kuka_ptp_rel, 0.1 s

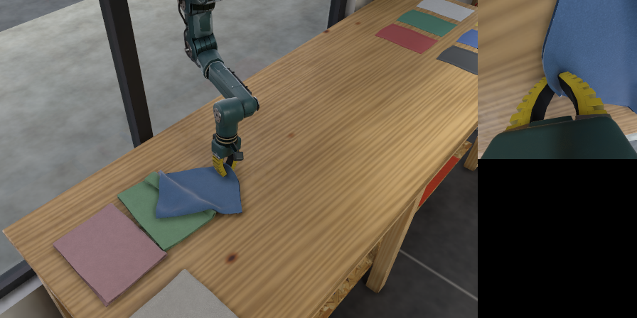R joints 19 -53 41 98 -4 -86 -12, 136 -126 16, -2 -6 -100, -12 -99 6, 6. Torso joints 493. Base. Camera 831 -818 1026, -48 53 -70, 74 67 -1

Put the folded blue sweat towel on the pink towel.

PTP_REL {A1 0.88, A2 0.38, A3 0.37, A4 -0.16, A5 0.57, A6 -1.11, A7 -0.94}
GRIP(6.6)
